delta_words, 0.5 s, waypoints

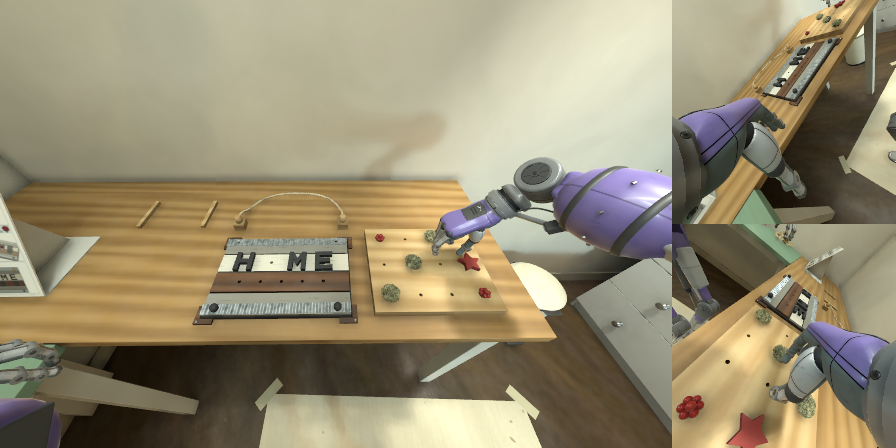R 272 440 324, 0 100 0, -100 0 0, 27, tips 15 18 124, 15 75 125, 7 44 74, -10 40 66. L -458 393 29, 0 100 0, -50 0 -86, 93, tips 15 8 124, 21 -98 127, 4 -102 125, -12 -103 122. Base. Head 0 47. Camera 501, 0 73 68, 100 0 0

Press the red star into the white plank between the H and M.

R right 76 down 3 near 3 tipaway 0 close 1t500500500i500499500m500500500r500500500 L right 0 open 1t500500500i500496499m500500500r500500500 B500500500 E500500
